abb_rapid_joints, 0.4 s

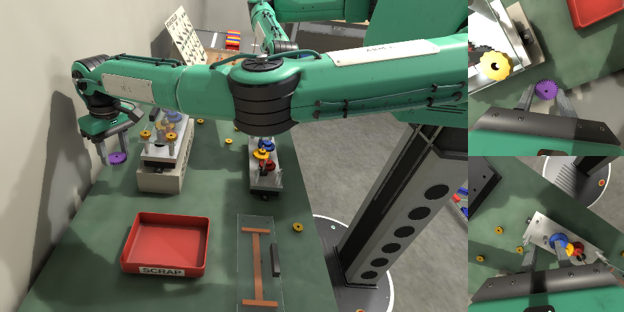R joints 75 30 -99 126 70 -85 57, 386 -66 127, 0 0 -100, -66 75 0, 36. L joints 77 8 -89 38 82 -81 -3, 785 128 103, -2 2 -100, 55 83 1, 46. Torso joints 710. Base. Camera 519 657 552, -5 -79 -62, -99 -2 10
T_ROB_R: MoveAbsJ [75.4,30.1,-98.9,126.3,69.8,-84.6,56.6], vmax, fine, tool0;
T_ROB_R: g_MoveTo 35.9;
T_ROB_L: MoveAbsJ [77.4,8.5,-88.9,38.1,82.3,-80.9,-3.4], vmax, fine, tool0;
T_ROB_L: g_MoveTo 46.4;
Set_torso [710.1];
Set_base [0.0,0.0,0.0];

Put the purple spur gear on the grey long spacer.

T_ROB_R: MoveAbsJ [78.0,43.6,-101.4,128.9,70.5,-80.3,36.1], vmax, fine, tool0;
T_ROB_R: g_MoveTo 31.9;
T_ROB_L: MoveAbsJ [77.4,8.5,-88.9,38.1,82.3,-80.9,-3.3], vmax, fine, tool0;
T_ROB_L: g_MoveTo 36.7;
